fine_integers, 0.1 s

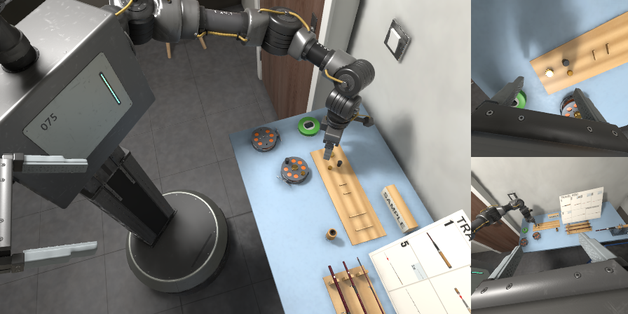R 367 -160 629, 54 61 -58, 75 -66 -1, 110. L 573 422 80, 2 -1 -100, 10 -99 1, 98. Base. Camera 643 -173 999, -31 39 -87, 87 49 -9
36668,-15973,62930,-22829,-10206,-11677,11000,57347,42244,8016,31284,1591,308,9783,0,0,0

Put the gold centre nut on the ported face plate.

36616,-15939,62951,-22819,-10214,-11668,11000,58195,42436,6040,31379,1646,89,9783,3,4,-2
